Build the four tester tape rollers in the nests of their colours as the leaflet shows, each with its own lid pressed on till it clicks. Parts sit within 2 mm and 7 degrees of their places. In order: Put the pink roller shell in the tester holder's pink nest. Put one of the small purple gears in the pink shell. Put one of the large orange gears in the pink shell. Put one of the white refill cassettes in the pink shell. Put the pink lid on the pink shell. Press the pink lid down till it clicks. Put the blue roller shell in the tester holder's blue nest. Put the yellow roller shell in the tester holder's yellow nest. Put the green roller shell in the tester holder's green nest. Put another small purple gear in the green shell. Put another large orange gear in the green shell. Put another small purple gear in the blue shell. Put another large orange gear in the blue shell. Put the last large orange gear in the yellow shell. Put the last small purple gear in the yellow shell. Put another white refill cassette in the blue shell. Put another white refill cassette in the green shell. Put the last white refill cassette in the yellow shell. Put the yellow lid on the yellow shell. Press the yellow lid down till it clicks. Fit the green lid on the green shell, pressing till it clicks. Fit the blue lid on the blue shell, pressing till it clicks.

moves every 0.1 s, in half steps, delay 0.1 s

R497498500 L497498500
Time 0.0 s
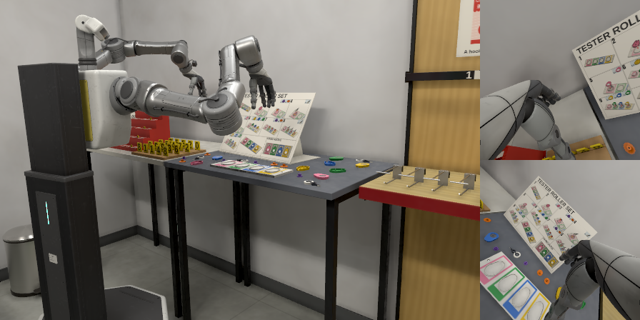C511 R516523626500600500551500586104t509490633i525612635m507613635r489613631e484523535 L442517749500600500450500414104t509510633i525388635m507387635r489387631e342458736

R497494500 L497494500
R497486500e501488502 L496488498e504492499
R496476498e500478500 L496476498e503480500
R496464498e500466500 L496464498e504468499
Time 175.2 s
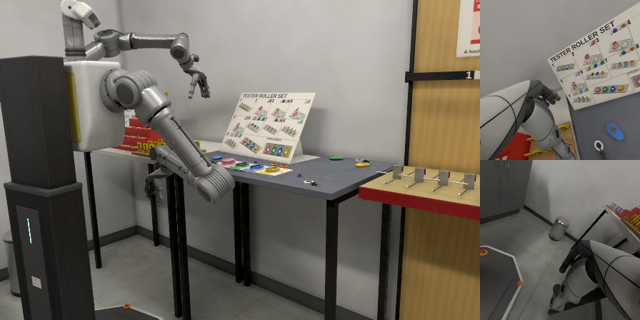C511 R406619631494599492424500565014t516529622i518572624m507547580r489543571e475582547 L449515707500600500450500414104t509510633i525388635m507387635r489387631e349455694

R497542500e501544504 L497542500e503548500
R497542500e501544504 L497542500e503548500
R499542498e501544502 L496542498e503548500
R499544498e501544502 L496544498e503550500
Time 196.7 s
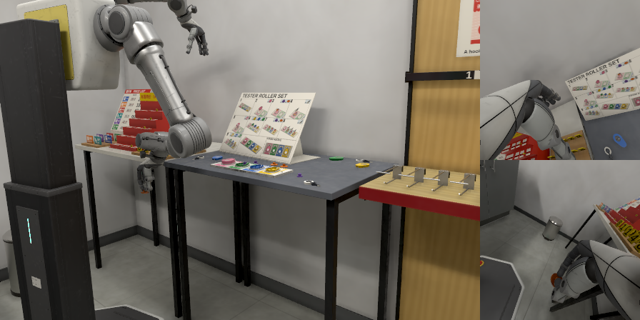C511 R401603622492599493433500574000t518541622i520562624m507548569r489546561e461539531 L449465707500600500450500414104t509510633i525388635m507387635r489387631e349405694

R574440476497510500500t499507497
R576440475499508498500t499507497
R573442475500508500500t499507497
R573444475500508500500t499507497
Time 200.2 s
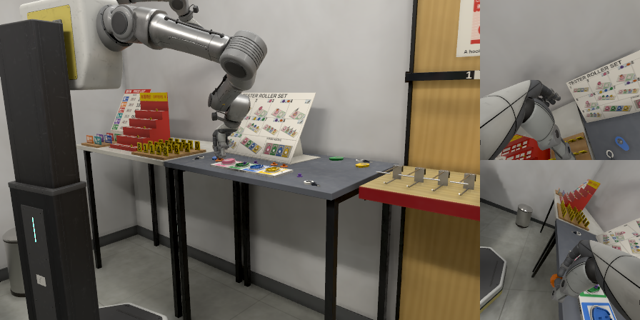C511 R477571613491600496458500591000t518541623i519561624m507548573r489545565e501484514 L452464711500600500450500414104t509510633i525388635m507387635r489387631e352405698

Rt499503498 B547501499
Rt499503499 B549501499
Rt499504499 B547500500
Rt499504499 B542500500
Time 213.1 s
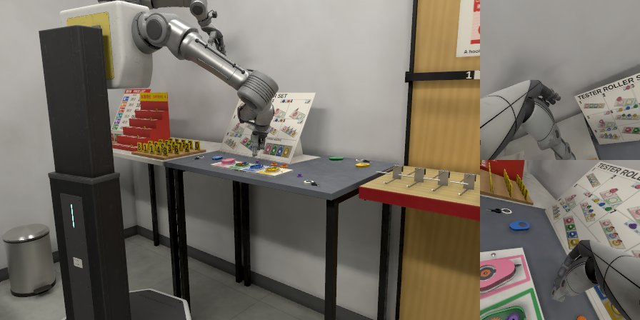C511 R511580666488599500504500600001t518538622i519565623m507547576r489543567e511508556 L469465740500600500449500414104t509510633i525388635m507387635r489387631e368405727

R499482498m500500502r500500503
R499482498m500500504
R497484500t500499500
R497490500
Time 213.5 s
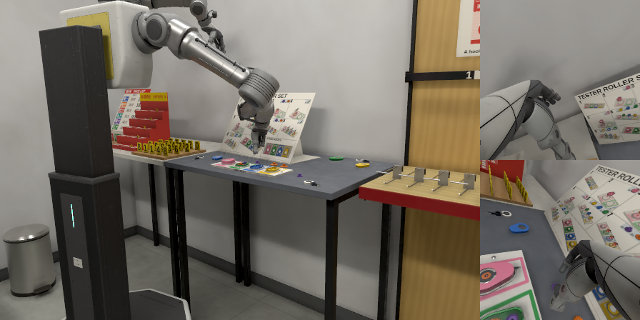C511 R511577666488599500504500600014t516529622i517572624m507547579r489543571e512506555 L469465740500600500449500414104t509510633i525388635m507387635r489387631e368405727

hold
hold
hold
R506504501502498499500
R511510502502496499500
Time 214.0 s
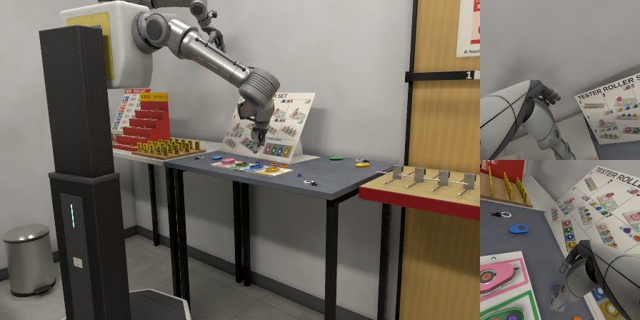C511 R511576666488599500503500600015t516529622i517573624m507547580r489543571e512506555 L469465740500600500449500414104t509510633i525388635m507387635r489387631e368405727

R517516503500496500500
R518520502500496500500
R516518501
R509512499
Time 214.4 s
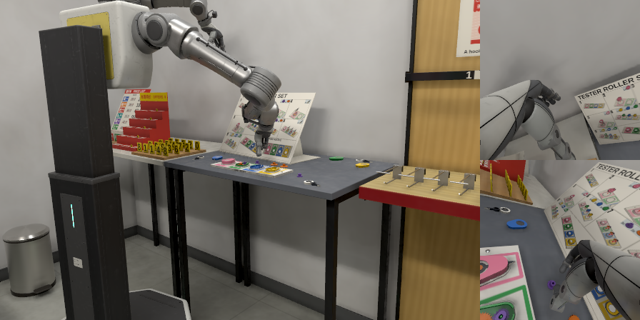C511 R515581667488599500500500600015t516529622i517573624m507547580r489543571e513505557 L469465740500600500449500414104t509510633i525388635m507387635r489387631e368405727

hold
R497500500
hold
hold
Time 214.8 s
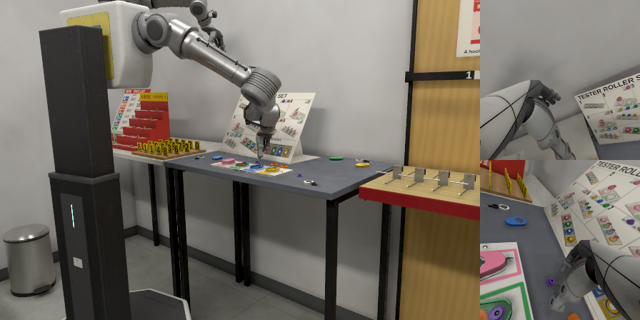C511 R516582667488599500500500600015t516529622i517573624m507547580r489543571e513505558 L468464740500600500449500414104t509510633i525388635m507387635r489387631e368405727

hold
R492504499
R486512498
R482520498
R483522500
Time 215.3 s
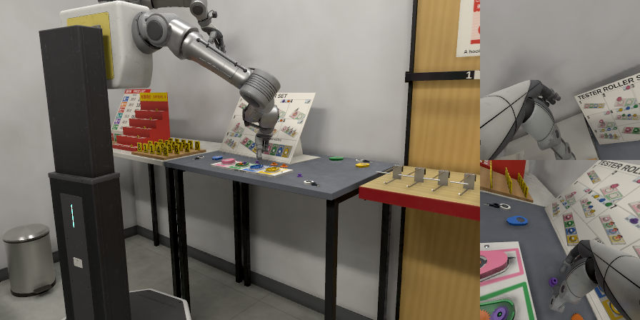C511 R515584667488599500500500600015t516529622i517573624m507547580r489543571e512506558 L469465740500600500449500414104t509510633i525388635m507387635r489387631e368405727

R487520499
R494514499
R499508498
R499504498
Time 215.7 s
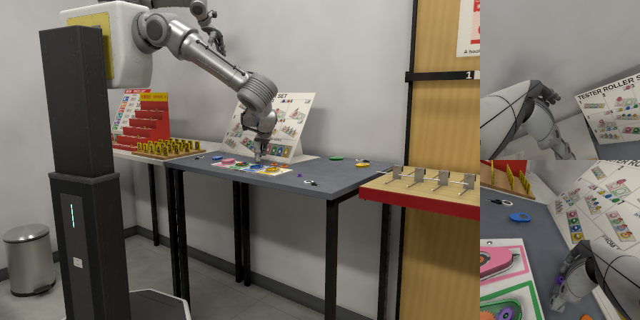C511 R513588667488599500500500600015t516529622i517573624m507547580r489543571e511510559 L469465740500600500449500414104t509510633i525388635m507387635r489387631e368405727

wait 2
Rt500503500i500496500
Rt501505500i501495500
Ri501495500
Rt501505500i501495500
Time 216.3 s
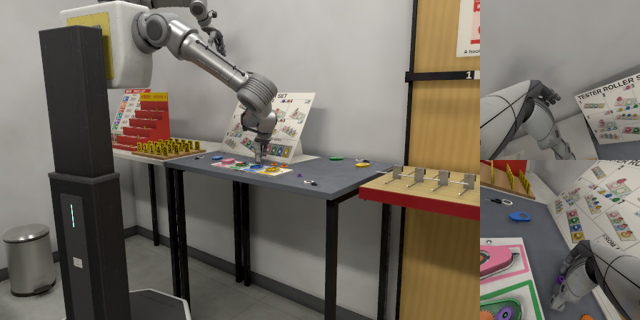C511 R514588667488599501500499600011t516531622i518570624m507547580r489543571e510510559 L469465740500600500449500414104t509510633i525388635m507387635r489387631e368405727

Rt501505500i500495500
Ri500496500
Rt501504500i500496500
R497500500t500501500i500499500
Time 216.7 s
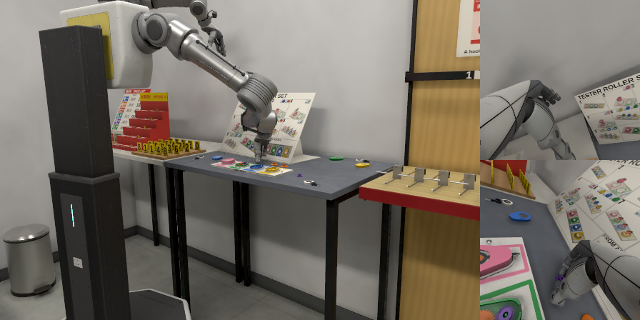C511 R513588667488599500500500600003t517536622i519564623m507547580r489543571e510510559 L469465740500600500449500414104t509510633i525388635m507387635r489387631e368405727

Rt500504499i500497499m500500499r500500499
Rt500507497i501494497m500500496r500500497
Rt500508497i501493497
Rt501508497i502492497m500500496r500500497
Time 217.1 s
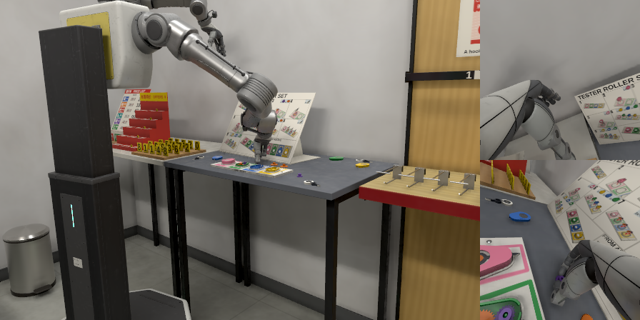C511 R513588667488599500500500600003t517537622i519564624m507547579r489543570e510510559 L468464740500600500449500414104t509510633i525388635m507387635r489387631e368405727

Rt501509497m500500497r500500497
Rt501508497i501492497m500500497r500500497
Rt501508497m500500497r500500497
R497498500
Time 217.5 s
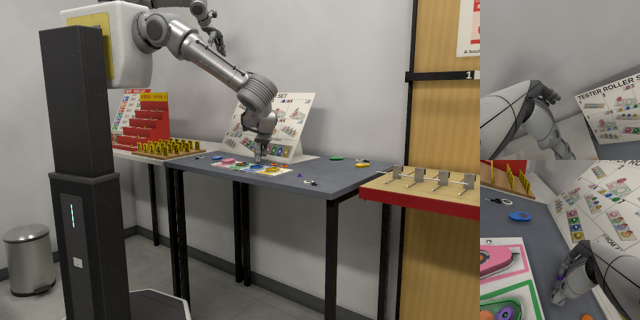C511 R514588667488599500500500600003t517537622i519564624m507547574r489543566e510510559 L469465740500600500449500414104t509510633i525388635m507387635r489387631e368405727

R497494500t501509497m500500497r500501497
R497488500
R497478500t501508497m500500497r500501498
R499472498
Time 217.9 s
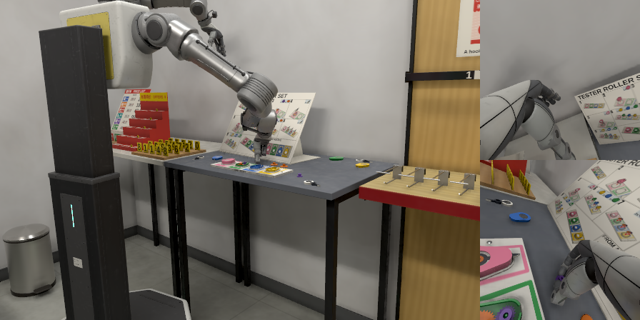C511 R513587667488599500500500600002t517537622i518564624m507547571r489544562e511510559 L469465740500600500449500414104t509510633i525388635m507387635r489387631e368405727

R499468498t501508497m500501498r500501499
R497472500500498500500
R497480500
R497488500t501508498m500501499r500501499
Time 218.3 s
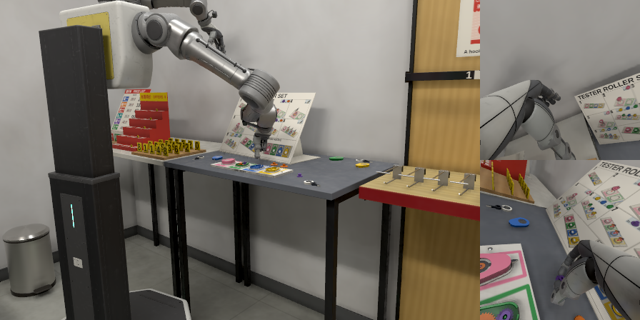C511 R514582667488599500500500600003t517537622i518564624m507548568r489545561e512507558 L468464740500600500449500414104t509510633i525388635m507387635r489387631e368405727

hold
hold
hold
R497494500
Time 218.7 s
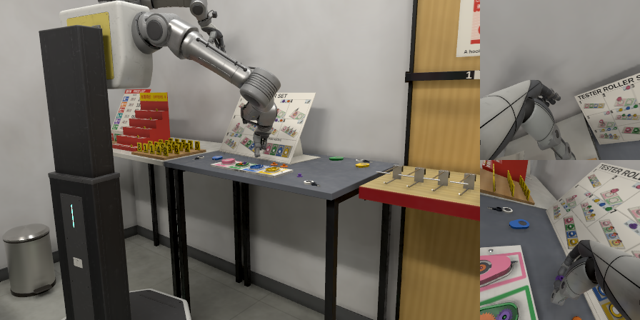C511 R514581667488599500500500600003t517537623i518564624m507549567r489546560e513506557 L469465740500600500449500414104t509510633i525388635m507387635r489387631e368405727

R498488497
R497478485500502500500
R498474467500506500500
R500472438500510500500
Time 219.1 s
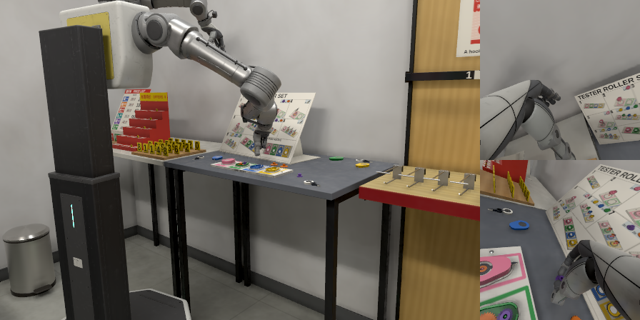C511 R514579666488599500500500600003t517537623i518564624m507549567r489546560e513504556 L469465740500600500449500414104t509510633i525388635m507387635r489387631e368405727

R500476414500512500500
R500488394500516500500
R498500388500516500500
R497514401500514500500
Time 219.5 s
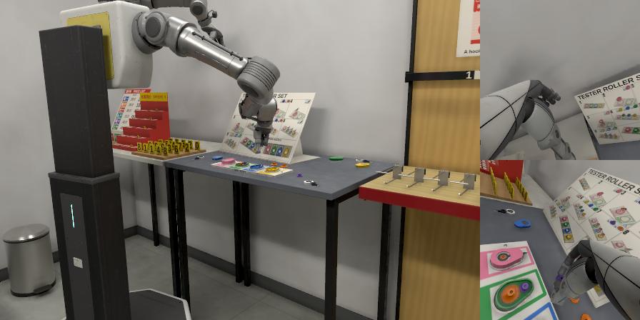C511 R514574650488599502509500600003t517537623i518564624m507549567r489546560e510497541 L469464740500600500449500414104t509510633i525388635m507387635r489387631e368405727

R498522425500510500500
R499526454498508501500
R499526478
R498520494
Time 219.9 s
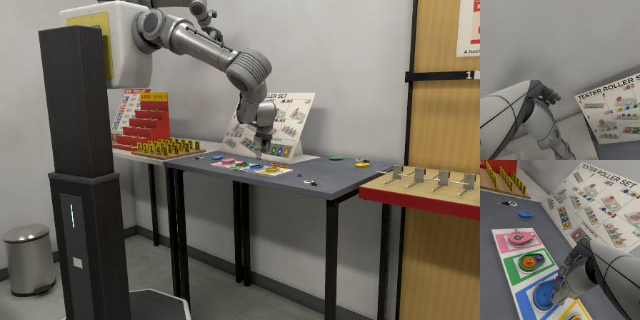C511 R514578634488599503517499599003t517537623i518564624m507549567r489546560e503494528 L468464740500600500450500414104t509510633i525388635m507387635r489387631e368405727

R498512497499500498500
hold
hold
hold
